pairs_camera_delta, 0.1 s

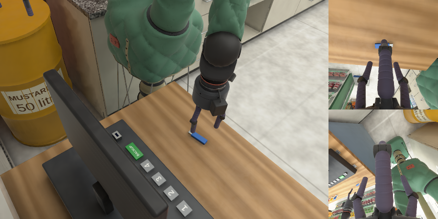R -381 -278 697, -4 66 75, -64 -59 49, 102. L 106 33 719, -5 66 75, -97 -22 13, 66. Camera 633, 4 -66 -75

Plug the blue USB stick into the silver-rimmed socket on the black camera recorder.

R: position x=+0 y=+0 z=+0 | L: position x=+4 y=+21 z=+24 rotation rx=+0.0 ry=-2.3 rz=-3.4
